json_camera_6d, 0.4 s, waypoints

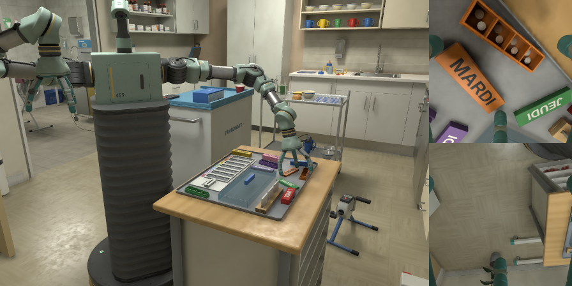R -487 -117 980, 0 95 31, 93 -12 35, 142, tips 0 -82 147, 71 41 147, -71 41 147. L 366 115 1404, 22 97 9, 66 -8 -74, 129, tips 0 73 147, 63 -36 147, -63 -36 147. Base. Camera 584, 0 -95 -31
{"right": {"position": [-0.487, -0.117, 0.980], "rotation": [-0.372, -0.290, 0.882, 0.928, -0.119, 0.353], "gripper": 0.142, "thumb": [0.000, -0.082, 0.147], "index": [0.071, 0.041, 0.147], "middle": [-0.071, 0.041, 0.147]}, "left": {"position": [0.366, 0.115, 1.404], "rotation": [0.716, -0.222, 0.662, 0.662, -0.082, -0.745], "gripper": 0.129, "thumb": [0.000, 0.073, 0.147], "index": [0.063, -0.036, 0.147], "middle": [-0.063, -0.036, 0.147]}, "base": [0.000, 0.000, 0.000]}

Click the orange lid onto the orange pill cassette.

{"right": {"position": [-0.487, -0.118, 0.980], "rotation": [-0.372, -0.290, 0.882, 0.928, -0.120, 0.352], "gripper": 0.142, "thumb": [0.000, -0.082, 0.147], "index": [0.071, 0.041, 0.147], "middle": [-0.071, 0.041, 0.147]}, "left": {"position": [0.366, 0.122, 1.407], "rotation": [0.716, -0.222, 0.662, 0.663, -0.083, -0.744], "gripper": 0.123, "thumb": [0.000, 0.069, 0.146], "index": [0.060, -0.034, 0.147], "middle": [-0.060, -0.034, 0.147]}, "base": [0.000, 0.000, 0.000]}
